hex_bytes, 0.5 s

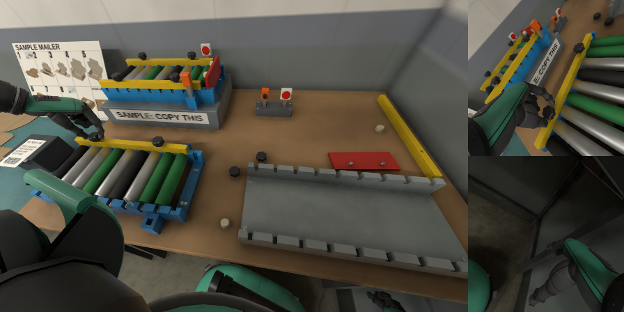R 327 646 -60, 0 100 0, 40 0 92, 96, tips 15 -12 123, 21 106 124, 4 106 125, -13 107 122, -28 104 102. L -424 305 348, 0 100 0, -70 0 -71, 7, tips -3 -31 125, 33 -62 125, 7 -44 74, -10 -42 66, -21 -40 60. Base. Head 24 42. Camera 1249, -5 77 63, 100 7 0

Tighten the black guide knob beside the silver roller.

800800800800800800000800800800800800800800800800800800800800800800800800800800800800CD69158567FD70A7A87F7800800800800800800800800800800800800800800
